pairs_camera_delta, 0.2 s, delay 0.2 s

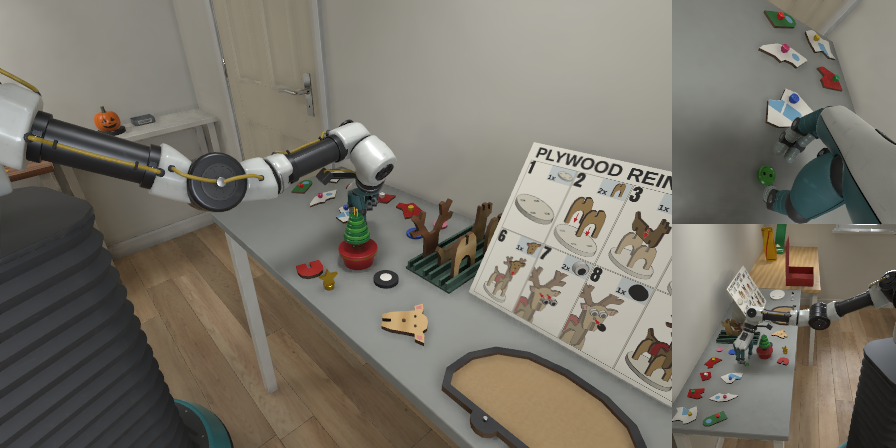R 58 -5 970, 8 87 49, -18 -47 86, 34, tips 15 22 125, 24 71 125, 7 71 125, -10 40 66, -21 39 59. Base. Camera 1297, -8 -87 -50

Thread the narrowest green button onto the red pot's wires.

position x=+2 y=+15 z=+8 rotation rx=+1.1 ry=-0.3 rz=+0.3 grip=+1 thumb thumb_x=+1 thumb_y=+0 thumb_z=+0 index index_x=+0 index_y=-1 index_z=+0 ring ring_x=+0 ring_y=+0 ring_z=-1 little little_x=-1 little_y=+0 little_z=+0 | base forward=+0 left=+0 turn_left=+0.0
